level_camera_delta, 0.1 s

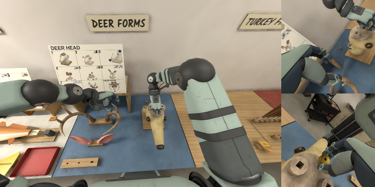R 104 502 300, 10 99 -2, 3 -3 -100, 18, tips 13 24 104, 20 55 105, 4 54 106, -8 36 47. L -136 398 271, 24 97 -10, -38 0 -93, 41, tips 13 -13 105, 20 -66 105, 5 -66 105, -8 -34 55. Base. Head -3 48. Camera 750, 0 75 66, 100 0 0

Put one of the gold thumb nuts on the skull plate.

R500501499500500500486t501514496i499493498m500495498r500500500 L500500500t500500500i500500500m500500500r500500500 B500500500
